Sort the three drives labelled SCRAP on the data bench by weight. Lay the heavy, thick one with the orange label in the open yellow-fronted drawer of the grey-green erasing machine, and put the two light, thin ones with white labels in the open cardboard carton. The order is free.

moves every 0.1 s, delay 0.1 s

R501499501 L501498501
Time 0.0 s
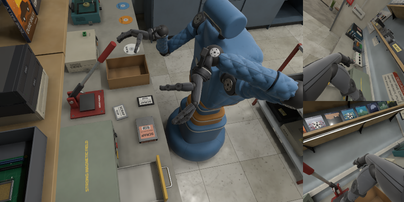C556 R467688473440535428420473553096t517487622i529606624m506607625r482607621e527747531 L516638341407530477466462586096t517513622i529394624m506393625r482393621e620631348

R501499500
R503498494503498501500
R506497484507494503500
R509497473512490506500
R513498464516487508500
R518500457520484510500
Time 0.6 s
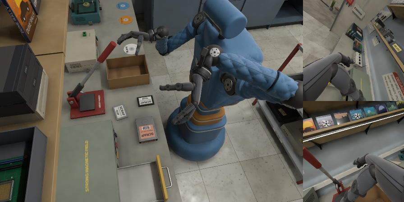C556 R470688464446541427417461540096t517487622i529606623m506607625r482607621e524744530 L516638341407530477466462586096t517513622i529394624m506393625r482393621e620631348

R522503452524481512500
R526508449527479514500e482478500
R529514449529478516500e481475501
R530520452531477518500e482474500
R529527457533476520500e482473499
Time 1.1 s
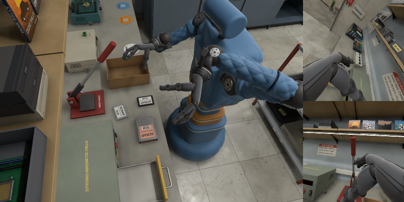C556 R483694436458565436426435482096t517487622i529606623m506607625r482607621e514732529 L516638341407530476466462586096t517513622i529394624m506393625r482393621e620631348

R527533464533476520500e483472500
R523538472532478520500e485471501
R519540481531479520500e487470502
R513541489530480518500e488471502 L502499502
R507539496528482516500e490472502
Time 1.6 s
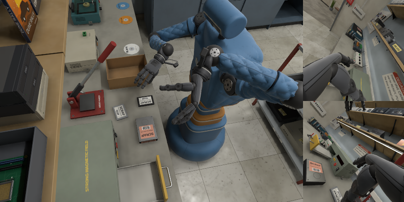C556 R495715421451580464472447420096t517487622i529606623m506607625r482607621e506716528 L516638341407530477466462586096t517513622i529394624m506393625r482393621e621631348

R502536501524484515500e492474503
R499532505521486513500e493477503
R496527508518489510500e495481502
R495520508514492508500e496484502
R496514507511494506500e498488500
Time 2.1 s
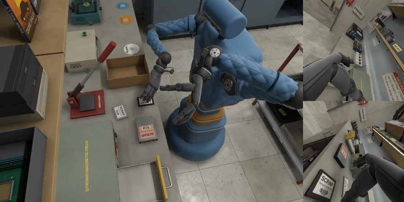C556 R494733422438577483504482402096t517487622i529606623m506607625r482607621e503704529 L516638341407530477466462586096t517513622i529394624m506393625r482393621e621632348

R498509506507496503500e499492501
R499503503503498501500
R500500502
hold
hold
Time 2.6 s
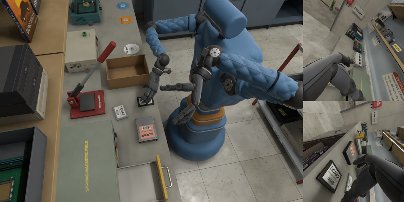C556 R493737424436576487510491401096t517487622i529606623m506607625r482607621e503702530 L516638341407530477466462586096t517513622i529394624m506393625r482393621e621631347

hold
hold
R502498501
R502497502
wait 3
R500505502t500504501i500496501m500495500r500495500
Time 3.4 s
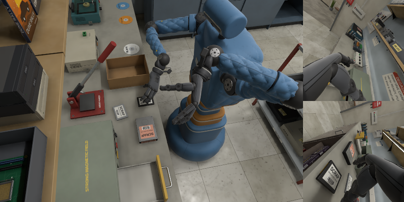C556 R493737424436576487510491401096t517487622i529606623m506607625r482607621e503702530 L516638341407530477466462586096t517513622i529394624m506393625r482393621e621631347

R500511503t500510502i499490501m500490500r501490500
R501516503t500509503i500495502m500497501r500495500
R501519502t500504501i500498500m500499500
R500520502t500502500i500498500m500497500r500497500
R500520502t500514502i499491501m500494500
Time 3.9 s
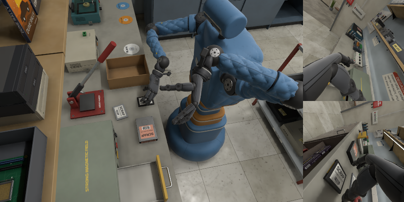C556 R493745425436576487510491401088t517496624i528599626m506601625r483600621e504708531 L516638341407530477466462586096t517513622i529394624m506393625r482393621e621631347

R501518501t501529501i499486501m500491500r500497500
R501515501t500498499i501505498m500499500
R501510501i501510497
R501508502t500490499i501513498m500499500r500496500
Rt503489499i501506497m500501500r500499500
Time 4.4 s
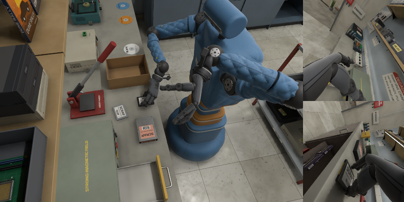C556 R493752425435575486510491401069t514507625i527590628m506596625r483597621e505712531 L516638341407530477466462586096t517513622i529394624m506393625r482393621e621631347

Rt505490499r500501500
Rt507489499r500502500
Rt508490499
Rt509492499
Rt510493499
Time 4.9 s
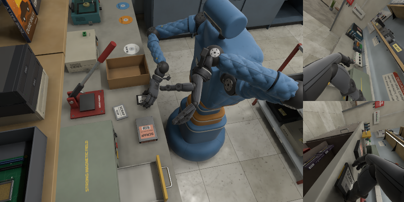C556 R493752425435575487511492401083t512497623i528596625m506596625r483596621e505712531 L516638341407530477466462586096t517513622i529394624m506393625r482393621e620631348

Rt510495499
Rt511496500
Rt511498500
R501502502t511499500
R501495503t511500500
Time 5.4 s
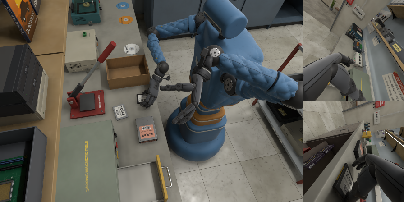C556 R493752425435575487511492401086t515494623i528596625m506596625r483596621e505712531 L516638341407530477466462586096t517513622i529394624m506393625r482393621e620631348

R501489503e497491503
R500486506498502500500t507501501e498492504
R499488509499504500500t501502501
R498495511499506500500t494503501
R498501510499505500500t492503500
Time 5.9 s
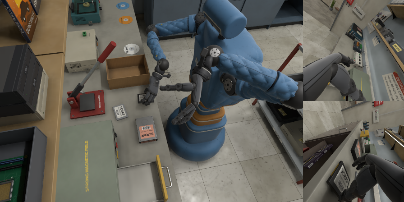C556 R492748428435575489506491401086t524494623i528596625m506596625r483596621e505710533 L516638341407530477466462586096t517513622i529394624m506393625r482393621e621631348

R499507506500503500500
R500510503t497501500
R501510502
R500507502
R500505501
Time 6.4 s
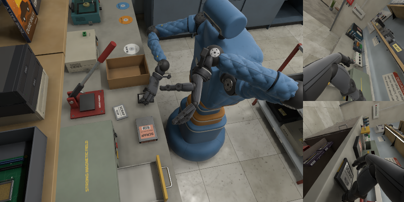C556 R492752430435575492502491400083t517497624i528596625m506596625r483596621e506713534 L516638341407530477466462586096t517513622i529394624m506393625r482393621e621631347

R501502501
R501501501
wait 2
Rt501504500i500496500m500497500r500496500
Rt501510500i499490500m500491500r501491500
Rt501513500i499487500m500489499r501488500
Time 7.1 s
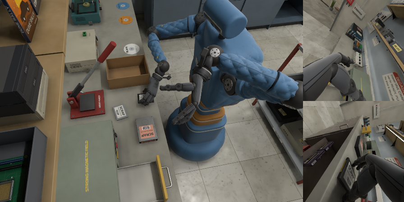C556 R492753430435575492502492400081t515497623i528595625m506595625r483594621e506714534 L516638341407530477466462586096t517513622i529394624m506393625r482393621e621631348

Rt501513500i499487500m500489499r501488500
Rt501500500i499487500m500488500r501488500
Ri500499500m500488500r501488500
Rm500488500r501489500
Rt501506500i500499500m500502500r500501500
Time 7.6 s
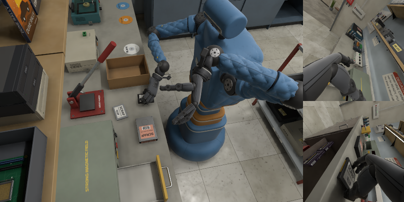C556 R492753430435575491503491400062t516503623i527586625m506576624r485575621e506714534 L516638341407530477466462586096t517513622i529394624m506393625r482393621e621631348

Rt501511500i500496500m500505500
Rt502515500i499493500m500504500
Ri499492500
R501500501t502514500i499490500m500497499r500499500
Rr500498500
hold
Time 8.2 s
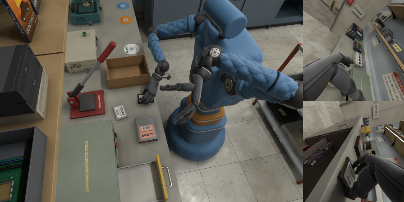C556 R492753430435575492502491400058t516507623i527588624m506576624r485576621e506714534 L516638341407530477466462586096t517513622i529394624m506393625r482393621e621631348

Rm500499500
R501498501
R501491501
R500481501500499500500
R499468503500497499500i499488500
R497459505501496498500e492467508
R493452509501494498500e493460512
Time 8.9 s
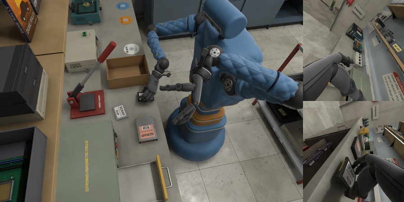C556 R491744431436576490505491401058t516508623i527588625m506575624r485576621e504705535 L516638341407530477466462586096t517513622i529394624m506393625r482393621e621632347

R488450513501493498500e496460519
R481452518501493497500e500462524
R476456523501493497500e504467527
R472462528500493497500e507474529
R468470531500494497500
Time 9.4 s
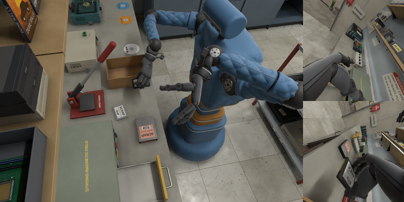C556 R481719439441579484518493402058t516508623i527588625m506575624r485576621e504685549 L516638341407530477466462586096t517513622i529394624m506393625r482393621e621631348

R464478534500494498500
R462486535501493498500
R462496536501493497500
R463504536501493497500
R466514533501493498500
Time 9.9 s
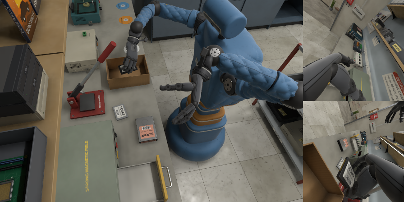C556 R463711456447582478529493404058t516508623i527588625m506575624r485576621e508684559 L516638341407530477466462586096t517513622i529394624m506393625r482393621e621632347

R472520527501493498500
R480523520501493498500
R488521512501494499500
R494516506501496500500
R498510503501498500500
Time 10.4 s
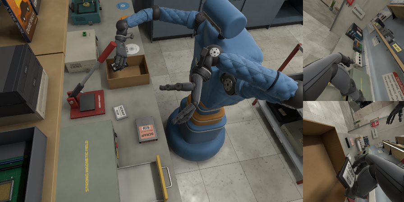C556 R449722469454584472541492409058t516508623i527588625m506575624r485576621e508694559 L516638341407530477466462586096t517513622i529394624m506393625r482393621e621632348

R500504501
hold
hold
hold
hold
R500506500e499500498
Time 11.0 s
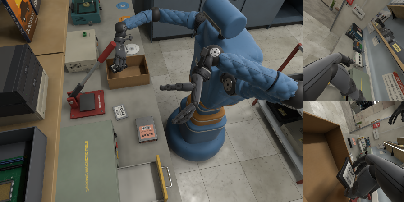C556 R448725470455585472542493410058t516508623i527588625m506575624r485576621e508695559 L516638341407530477466462586096t517513622i529394624m506393625r482393621e621632348

R499513499
R498519499
R499524499
R499527500
R500528500
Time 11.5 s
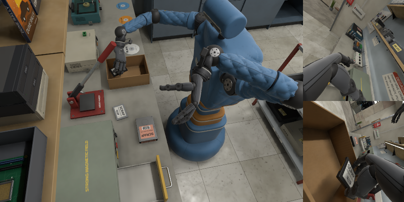C556 R447736469455585472542493410058t516508623i527588625m506575624r485576621e508700557 L516638341407530477466462586096t517513622i529394624m506393625r482393621e621632348

R501526500
R501524500
R501520501e500508496
R501516501
R501510501
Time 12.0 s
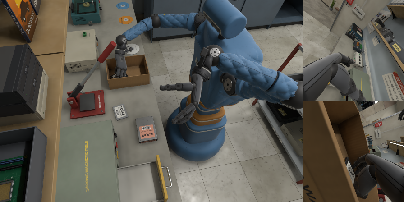C556 R447750469455585472542493410058t516508623i527588625m506575624r485576621e509706556 L516638341407530477466462586096t517513622i529394624m506393625r482393621e621632348

R502505500
R501501500
Rt501512500
hold
hold
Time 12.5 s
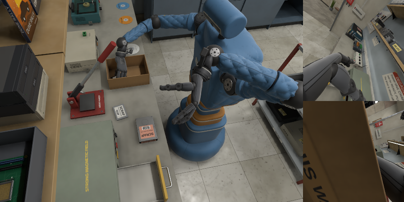C556 R447752469455585472542493410058t516508624i527588625m506575624r485576621e509707556 L516638341407530477466462586096t517513622i529394624m506393625r482393621e621632348

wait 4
Rt501506500i500494500
Rt501500500i500499500
Rt500499500i500501500m500501500r500501500
Rt500499500i500502500m500502500r500502500
Rt500498500i500502500m500503500r500503500
Rt500497500i500503500m500504500r500504500
R501499500t501492500i501509500m500513501r499513500
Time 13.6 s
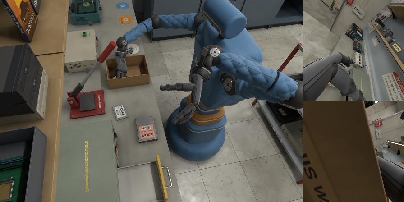C556 R447752469455585472542493410064t515504624i528591625m506578624r485579621e509707556 L516638341407530477466462586096t517513622i529394624m506393625r482393621e621632348

Rt501492500i501510500m500517501r498517500
Rt501495500i501509500
Ri500501500m500508500
R501495501i500496500
R501488501i499494500
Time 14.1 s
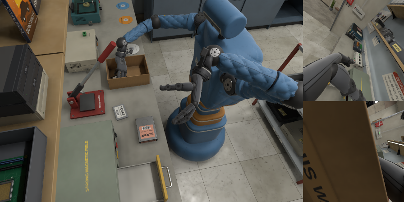C556 R447752468455585472542493410084t516497624i528599625m506596625r483595621e509707556 L516638341407530477466462586096t517513622i529394624m506393625r482393621e621632348

R501477501
R501466500i500499500
R502457501e496479501
R501450502e496475501
R502450510500503500500e500476507
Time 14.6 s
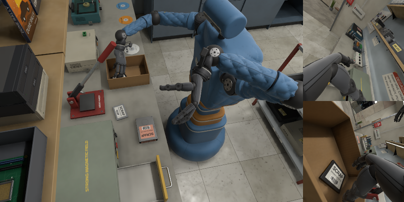C556 R447733469454585472542493410082t516497624i528596625m506596625r483596621e508698558 L516638341407530477466462586096t517513622i529394624m506393625r482393621e621632348

R504456523500506499500e506479518
R504465537500508500500
R505475546500509500500
R505482550499509500500
R505488551500508500500
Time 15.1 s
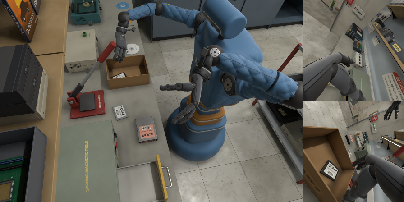C556 R449716489451584479528492404082t516497624i528596625m506596625r483596621e516690574 L516638341407530477466462586096t517513622i529394624m506393625r482393621e621632348

R505493552500508499500e525497531
R505495552500509500500e527497530
R506497551500509500500e528497528
R506499548500509500500
R504499543500509500500
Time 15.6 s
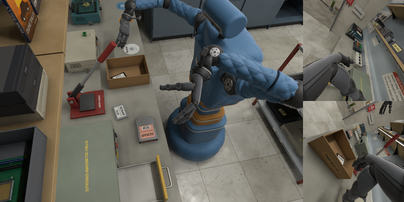C556 R451714515448585486513492401082t516497624i528596625m506596625r483596621e528689587 L516638341407530477466462586096t517513622i529394624m506393625r482393621e621631347

R503500535500508499500
R503501525501507499500
R503501516501505500500
R502500509
R501499504500501500500
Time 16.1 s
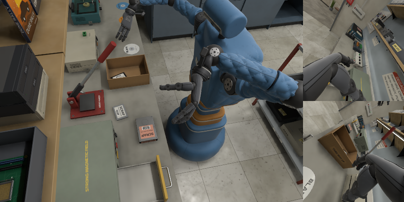C556 R453715530447585493501493400082t516497624i528596625m506596625r483596621e539689595 L516638341407530477466462586096t517513622i529394624m506393625r482393621e621631348

hold
hold
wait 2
R501498499
R501497499
hold
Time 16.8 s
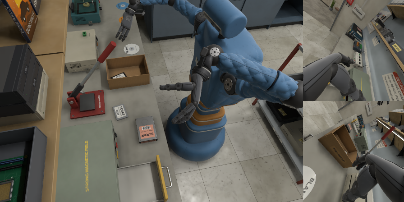C556 R453715531448585494500493400082t516497624i528596625m506596625r483596621e539689595 L516638341407530476466462586096t517513622i529394624m506393625r482393621e621631348

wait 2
R501499499 Lt500501500i500498500
Lt500507497i501492496m500495498r500498499
Lt500515492i502486492m500487492r499492495
Lt500520488i502481487m500484489r499488492
Lt500517488i502481484m500485488r498480486
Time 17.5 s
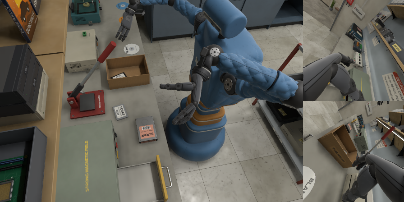C556 R452715530447585494500493400082t516497624i528596625m506596625r483596621e539689595 L516638341407530476466462586096t517523617i530387620m506385620r482388618e621631347

Li502488488
Lt500505495m500491493
Lr500496496
hold
hold
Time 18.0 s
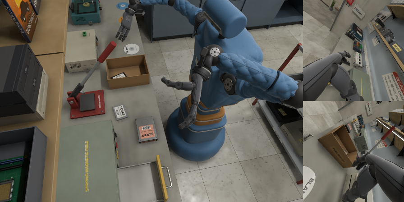C556 R453715530447585493500493400082t516497624i528596625m506596625r483596621e539689595 L516638341407530476466462586096t517537606i532371606m506369608r480370605e621631347

L502501498500501499500r500499499
L503504494499502497500
L503507491499503495500
L504511488499504493500
L505516485498505491500e505512492
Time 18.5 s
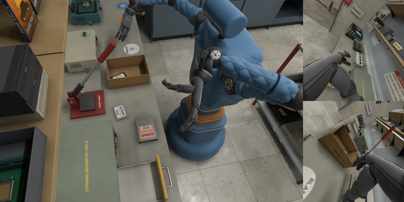C556 R453715530447585493500493400082t516497624i528596625m506596625r483596621e539689595 L516641338409535479467465588096t517537606i532371606m506369607r479369604e622635345

L505521483497507490500e506514490
L505525483498509488500e506518487
L505529483498511486500e505520486
L504534484497513485500e504524485
L503538487497516485500e503526485
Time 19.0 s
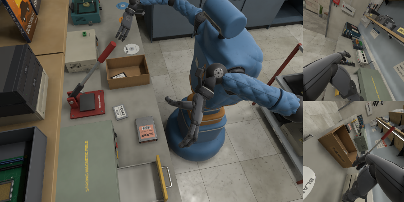C556 R453714530447585493500493400082t516497624i528596625m506596625r483596621e539689595 L519656330416554493476476594096t517537606i532371606m506369607r479369604e625646337

L501543491497518485500
L498546494497521485500
L495550499497524486500
L490553505497526488500
L486555512497528491500e490536487
